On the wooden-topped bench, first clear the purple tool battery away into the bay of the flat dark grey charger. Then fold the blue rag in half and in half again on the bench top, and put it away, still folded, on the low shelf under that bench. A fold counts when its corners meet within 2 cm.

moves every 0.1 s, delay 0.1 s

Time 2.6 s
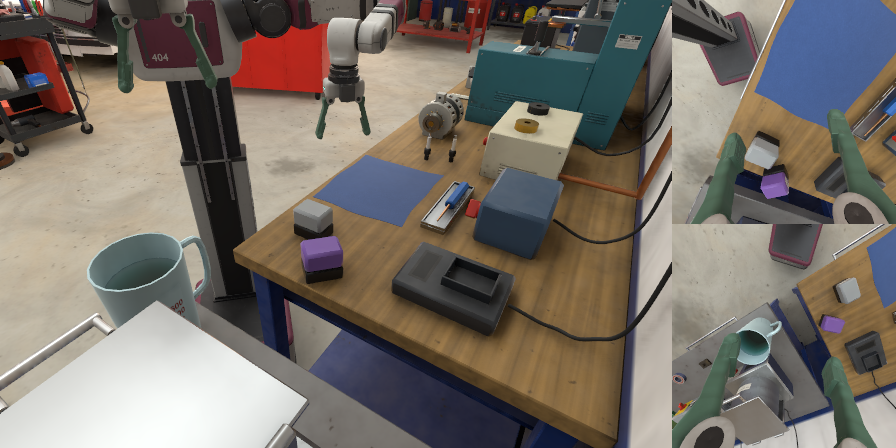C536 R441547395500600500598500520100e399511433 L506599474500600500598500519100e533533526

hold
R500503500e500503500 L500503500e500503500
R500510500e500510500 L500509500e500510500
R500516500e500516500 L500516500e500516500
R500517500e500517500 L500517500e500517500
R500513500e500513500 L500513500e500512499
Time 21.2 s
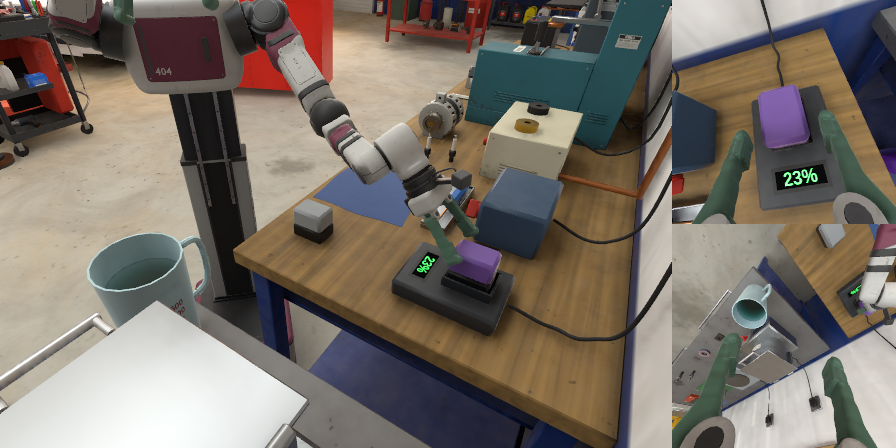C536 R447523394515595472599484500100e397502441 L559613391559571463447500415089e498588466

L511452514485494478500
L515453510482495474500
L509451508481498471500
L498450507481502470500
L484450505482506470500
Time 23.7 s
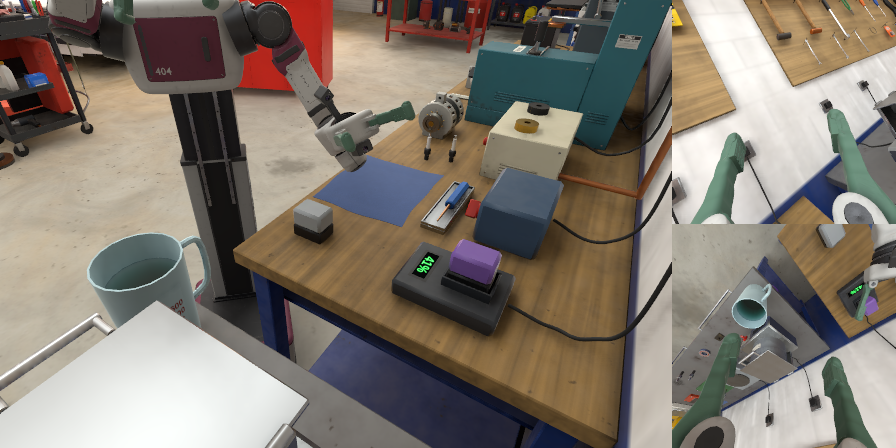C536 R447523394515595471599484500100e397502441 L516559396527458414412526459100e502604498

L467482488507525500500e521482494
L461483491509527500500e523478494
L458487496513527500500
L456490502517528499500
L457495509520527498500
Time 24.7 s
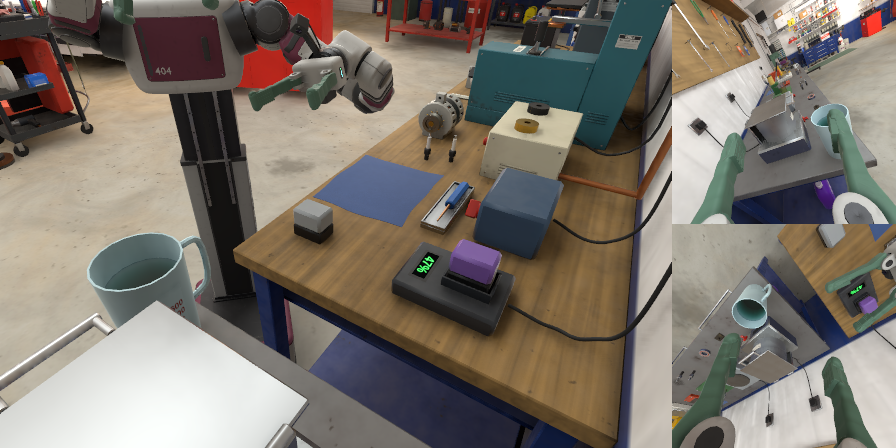C536 R447523394515595471599484500100e397502440 L477555403447522418420518557100e525575493

L500517539530504489500
L507516539528500488500
L511513538525497488500
L514510536522496489500
L516507533519495489500
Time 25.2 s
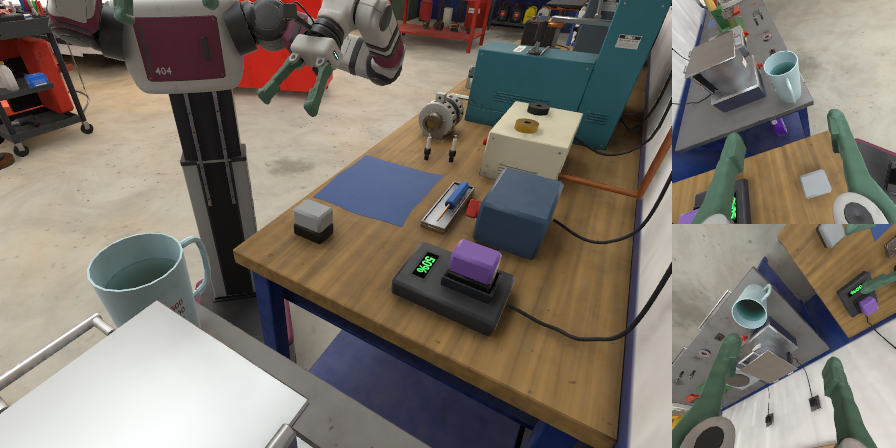C536 R447523394515595472599484500100e397502440 L479562422454566441423503563100e530562494

L515505528516494490500
L512503521512495492500
L509501514508496495500
L506501508505498497500
hold
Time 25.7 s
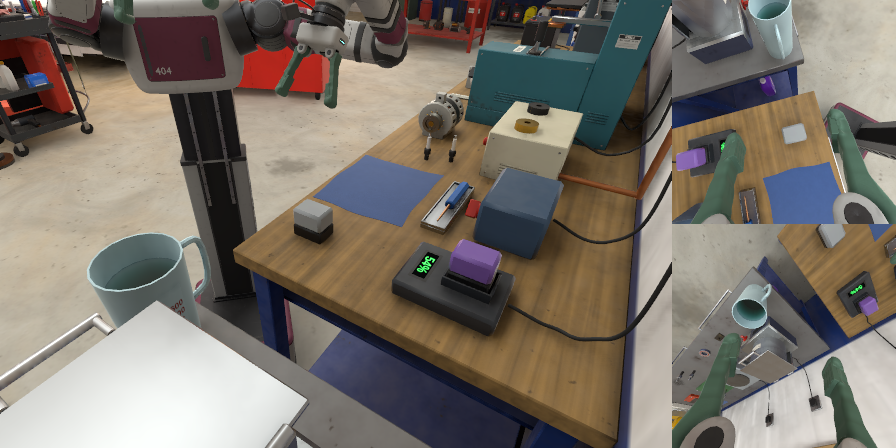C536 R447523394515595471599484500100e397502440 L487565436472586457417500555100e532553496

hold
hold
hold
hold
R500503500e500504499 L499503501
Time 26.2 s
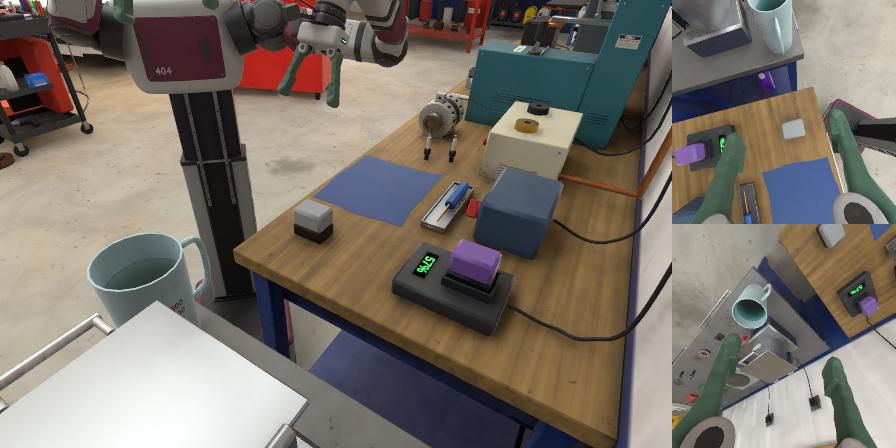C536 R447523394515595471599484500100e397502440 L487565436472587458417500556100e532554496

R500508500e500509499 L499508501e500508500
R500513500e500513500 L500512500e500513499
R500517500e500518500 L501516499e500517499
R500521500e500526495 L500521500e500520500
R499525500e499534490 L500525500e500522502
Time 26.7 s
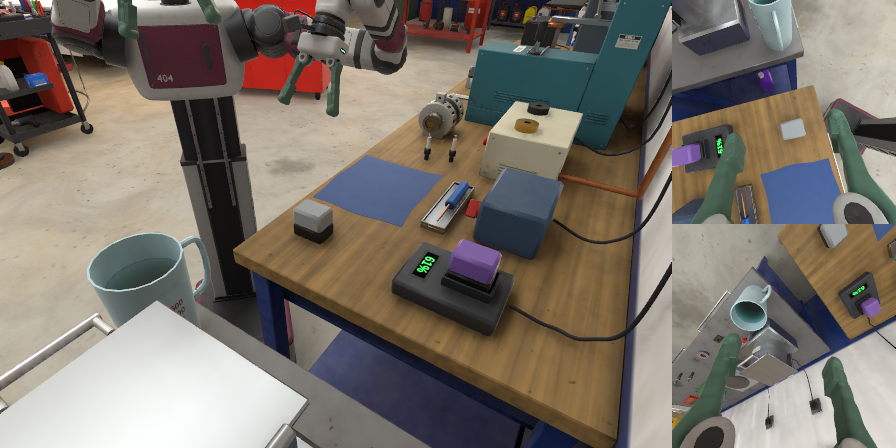C536 R447529394515595471599484500100e397508440 L487571437472587458417500556100e532559496

R499524500e500531493 L500524500e500522502
R499521500e500523498 L500521500e500520500
R500518501e500517502 L500518501e500519499
R500518501e500517502 L500518501e500519499
R500519501e500520500 L500519500e500520499
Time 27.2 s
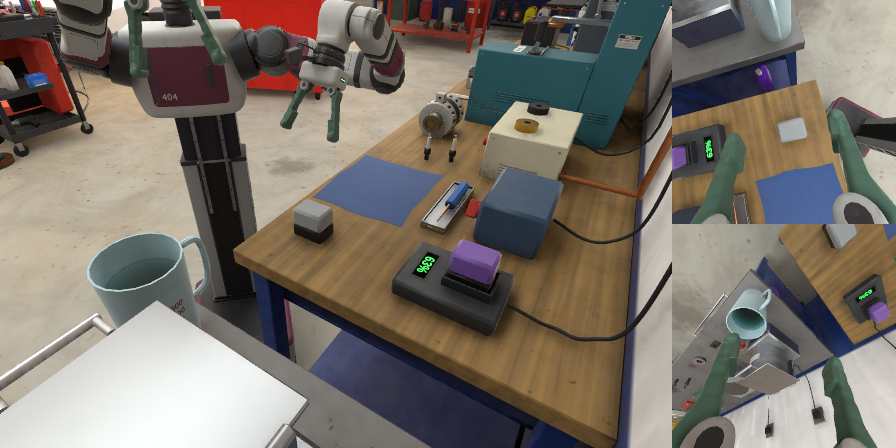C536 R447542394515595471599484500100e397525438 L487584436472587459417500556100e532573497

R499519500e500520500 L500519500e500519499
R499520500e500521500 L499520500e500520500
R500521500e500522499 L499521500e500521500
R500520500e500520500 L500519500e500520499
R500518500e500517502 L500517500e500519499
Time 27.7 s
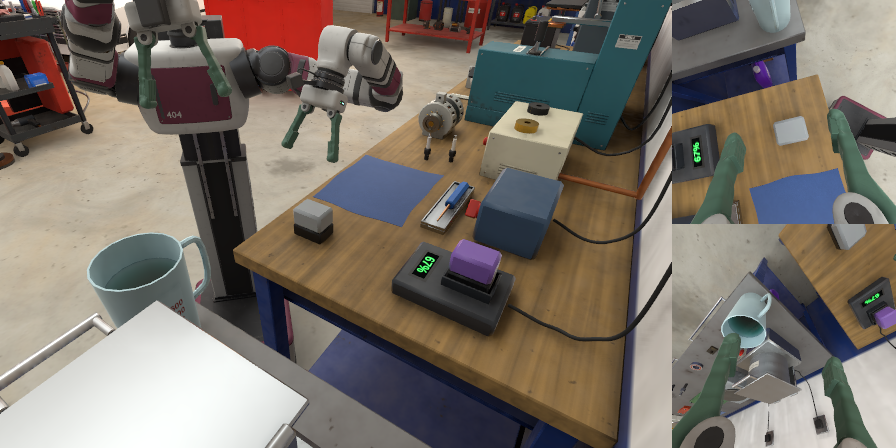C536 R447553394515595471599484500100e397534437 L487595436472587458417500556100e532582497

R500518500e500519501 L500518501e500519500
R499519501e500521499 L500520501e500520500
R499520500e500520500 L500520500e500521499
R500520500e500518502 L500519500e500520499
R500521500e500521500 L500521500e500521500
